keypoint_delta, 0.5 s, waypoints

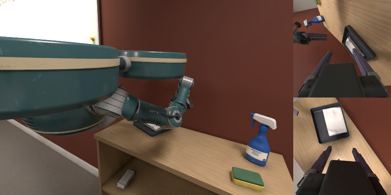R 163 329 802, -13 91 39, 95 0 31, 70. L -52 331 858, 89 46 0, -44 86 26, 70. Camera 459, 1 27 96, 100 -3 0

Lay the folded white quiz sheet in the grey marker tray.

done
